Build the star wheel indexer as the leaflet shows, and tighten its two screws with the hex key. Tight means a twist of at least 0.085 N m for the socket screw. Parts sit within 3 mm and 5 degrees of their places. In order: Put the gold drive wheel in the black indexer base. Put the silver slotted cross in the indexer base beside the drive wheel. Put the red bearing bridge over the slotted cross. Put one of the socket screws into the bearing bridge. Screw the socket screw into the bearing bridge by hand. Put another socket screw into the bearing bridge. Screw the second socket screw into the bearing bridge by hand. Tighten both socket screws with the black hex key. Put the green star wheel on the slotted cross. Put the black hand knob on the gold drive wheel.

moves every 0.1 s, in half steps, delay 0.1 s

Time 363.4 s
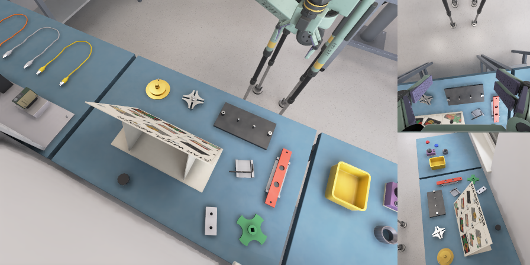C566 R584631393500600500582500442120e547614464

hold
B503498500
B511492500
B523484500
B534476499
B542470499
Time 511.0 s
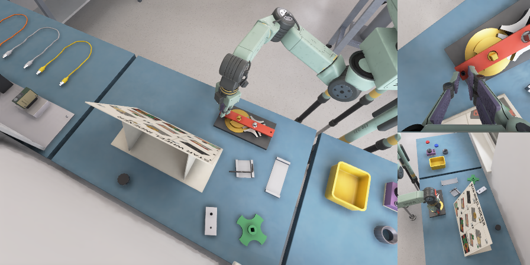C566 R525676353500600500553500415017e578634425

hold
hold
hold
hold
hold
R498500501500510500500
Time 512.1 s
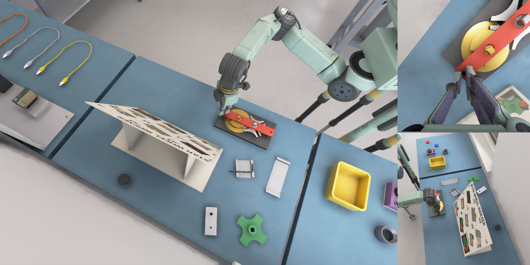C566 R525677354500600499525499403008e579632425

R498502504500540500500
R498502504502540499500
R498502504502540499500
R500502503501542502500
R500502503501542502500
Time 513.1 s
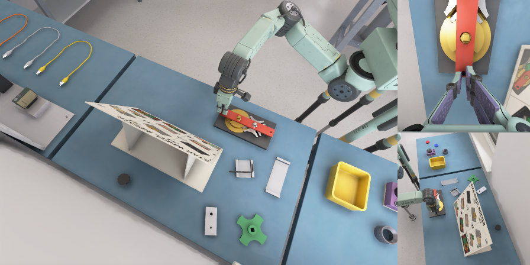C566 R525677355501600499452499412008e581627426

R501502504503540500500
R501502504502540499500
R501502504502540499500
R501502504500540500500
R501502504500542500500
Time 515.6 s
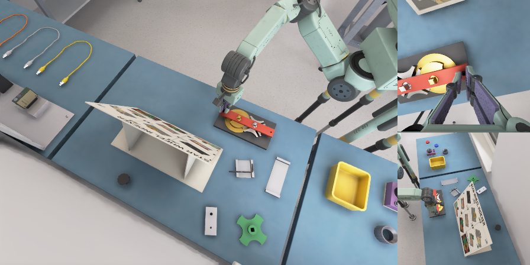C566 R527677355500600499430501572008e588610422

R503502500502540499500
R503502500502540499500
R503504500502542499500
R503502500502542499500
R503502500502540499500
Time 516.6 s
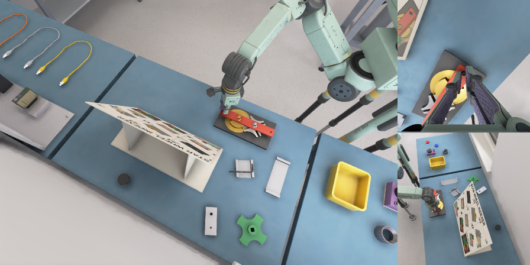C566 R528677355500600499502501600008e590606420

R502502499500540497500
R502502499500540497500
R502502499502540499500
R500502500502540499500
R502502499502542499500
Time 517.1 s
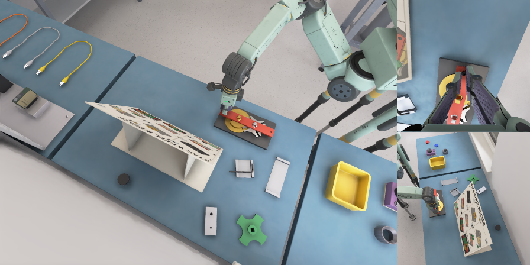C566 R527677354500600499535500594008e590606419

R500502500500540500500
R500502500500540500500
R500502500499540498500
R500502500500540497500
R500502500502532499500
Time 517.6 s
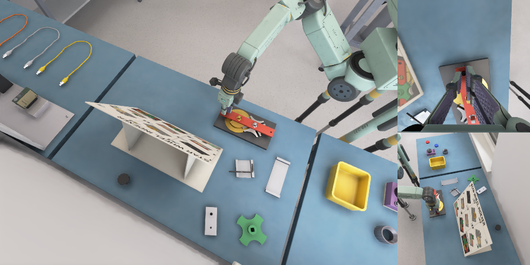C566 R527677354501600499566501575008e589606419

hold
R501502502500504500500
hold
hold
R500500500
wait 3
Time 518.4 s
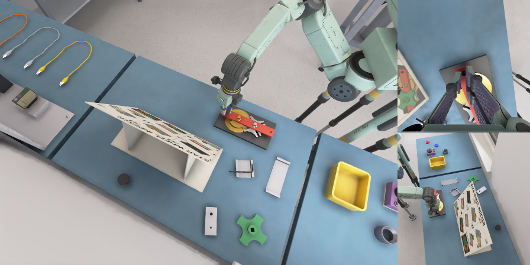C566 R527677353500600499572500570008e589606419

R500500500500500500509
hold
hold
hold
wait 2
R503500500500482500500e489526515
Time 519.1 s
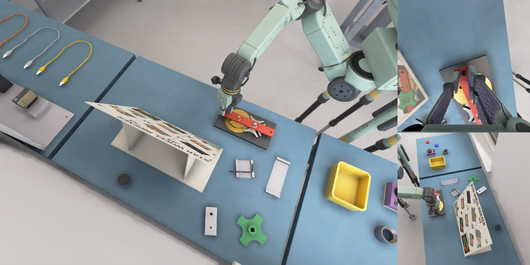C566 R527677354500600499572500570017e589606419

R504502502500460500500e477558529
R503504503500440500500e465590537
R503502503500424500500e462606532
R501500504500416500500e471582519
R501500504500414500500
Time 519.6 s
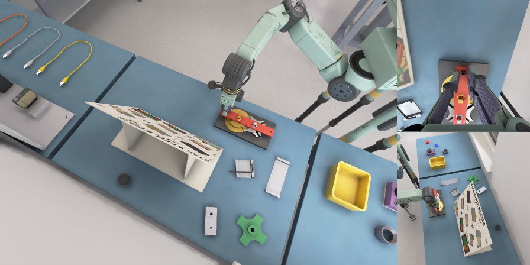C566 R528677354501600499523501597017e582627426

R500498503501412502500e497512503
R500500503500414500500
R498500504500412500500
R498500504500414500500
R497500503498414501500
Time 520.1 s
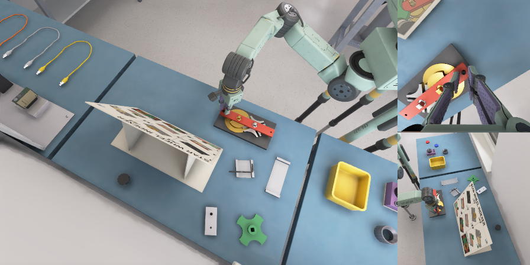C566 R528677355501600500445501584017e580631427

R497500503498414501500
R495500504500414500500e497508500
R497500503500412500500e502490499
R496500501500414500500
R496500501500414503500
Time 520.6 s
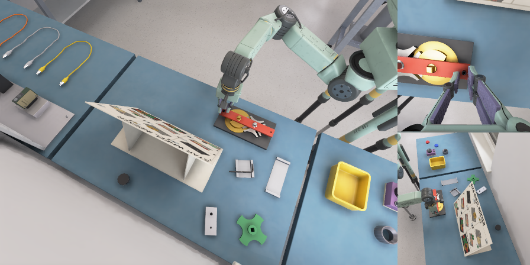C566 R526677356501600499402501519017e579633427

R496502501498412501500e502496499
R497500500500412500500e503486497
R496500498500414500500
R495502497500414500500
R495502497500414500500e499496496
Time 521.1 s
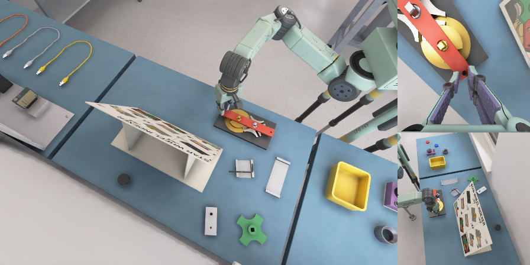C566 R525677356501600499418500442017e579634426

R497498497500414503500e503486497
R499498498498414501500
R497500497500416500500
R499502496500414500500e495508497
R501500494500412500500
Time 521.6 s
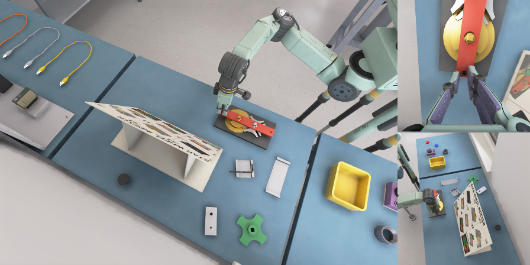C566 R525677355501600499485499401017e578635426

R501500494500416500500e500494497
R501500494498418501500e506480498
R500500497498432501500
R502500499500450500500
R502502499500472500500
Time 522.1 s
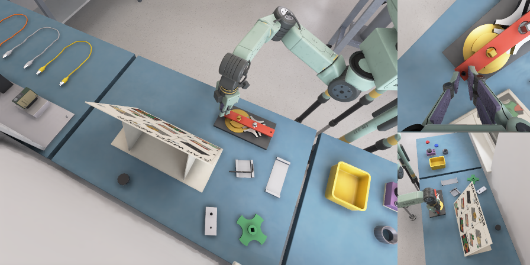C566 R525677354501600499549499413017e578634425

hold
hold
hold
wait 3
R498498501500500500490
R498496501
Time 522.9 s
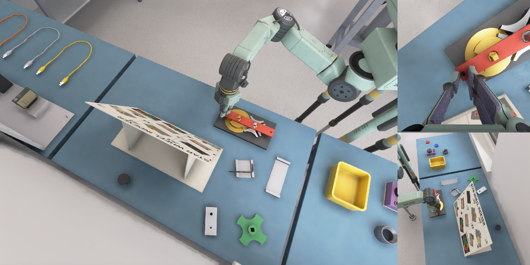C566 R525677354501600499552499415017e578634425

R500496500
hold
hold
hold
hold
R498498501500510500500
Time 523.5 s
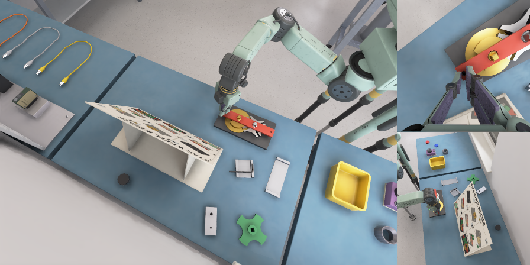C566 R525677354501600499552499415009e578634425

R498500501500526500500
R500500503500536500500
R500502503500538500500
R500502503500540500500
R498502501502540499500
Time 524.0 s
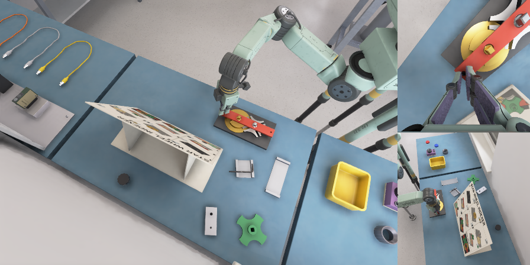C566 R525677354500600499524499403008e579632425

R498502501502540499500
R500502503501540502500
R500502503501540502500
R500502503500540500500
R500502503500540500500
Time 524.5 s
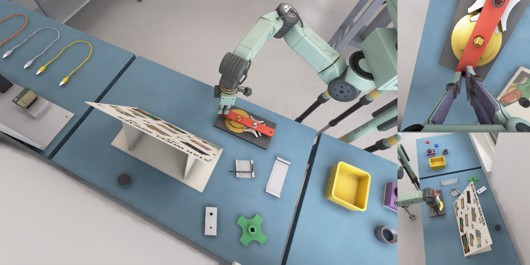C566 R525677354500600499487499401008e580629425

R500502503500540500500
R500502503502540499500
R500502503502540499500
R500502503500540500500
R500502503500540500500
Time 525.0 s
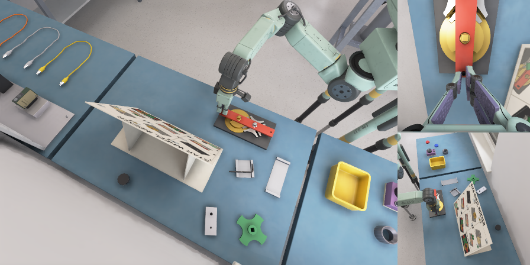C566 R525677355500600499451499413008e581627425

R500502503500540500500
R500502503500538500500
R500502503500538500500
R500500503502540499500
R501502502502540499500
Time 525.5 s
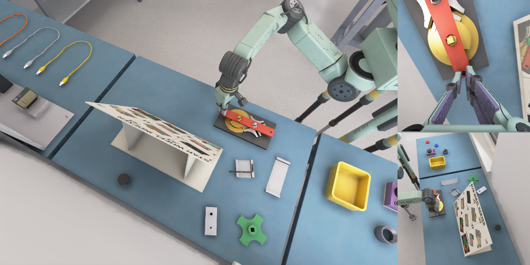C566 R525677355501600499423500436008e582624425

R501502502501540502500
R501500502501540502500
R501502502502540499500
R501502502502540499500
R503502503500540500500
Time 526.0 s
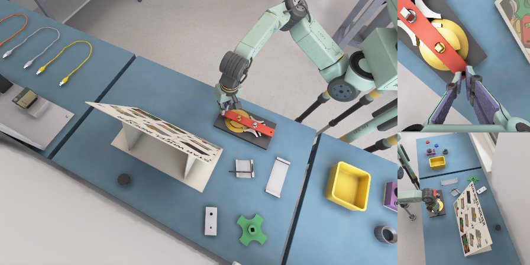C566 R526677355500600499404500473008e584621425

R503500503500540500500
R501502502502540499500
R501502502502540499500
R501502502500540500500
R501502502500538500500
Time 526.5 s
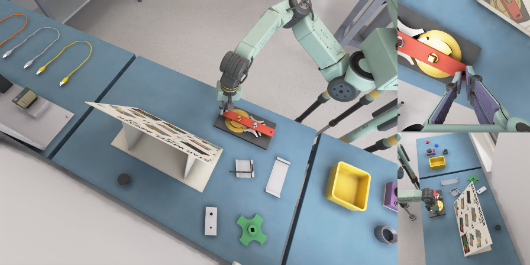C566 R526677356500600499400500507008e585617424

R501502502502538499500
R501502502502540499500
R503502500503540500500
R503502500501540502500
R503502500500540500500
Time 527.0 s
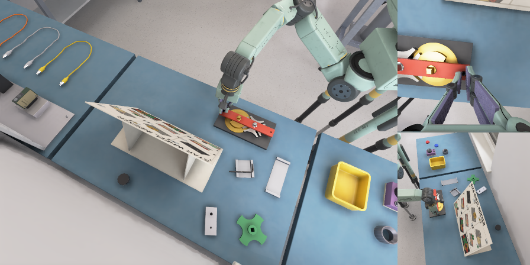C566 R527677356500600499409500542008e587614423

R503500500502540499500
R503502500502538499500
R503502500500540500500
R503502500500540500500
R503500500502540499500
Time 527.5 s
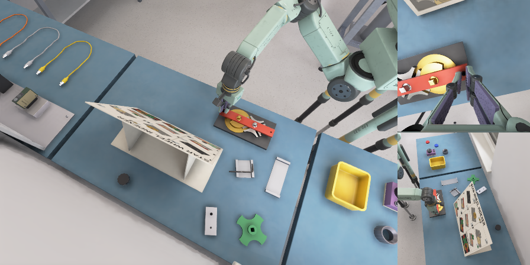C566 R527677355500600499432501573008e589610422

R503502500502538499500
R502502499500540497500
R502502499500540497500
R502500499502540499500
R502502499500540500500
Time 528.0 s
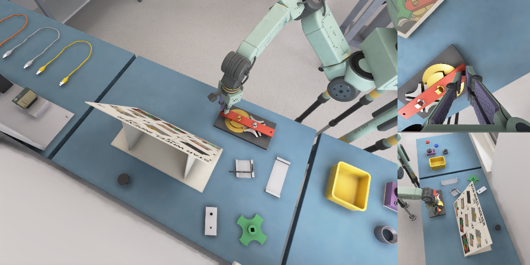C566 R527677355501600499463501593008e590606420

R502502499500540500500
R502502499502540499500
R502500499502538499500
R502500499502540499500
R502502499500540500500
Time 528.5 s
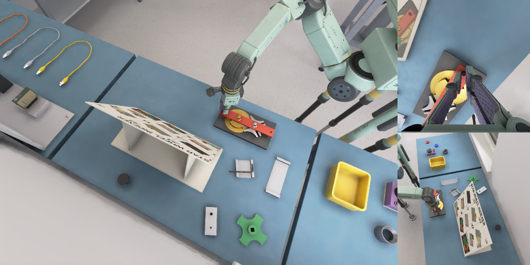C566 R527677354500600499503500600008e590606419

R502502499500540500500
R502502499502540499500
R502502499502540499500
R500500500499540498500
R500500500499540498500
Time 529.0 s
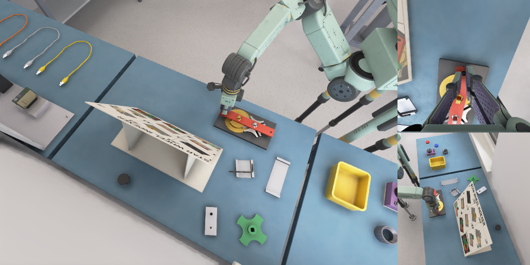C566 R527677354500600499536501593008e590606419

R499502498502540499500
R499502498502538499500
R500502500500538500500
R500502500500540500500
R500502500500532500500
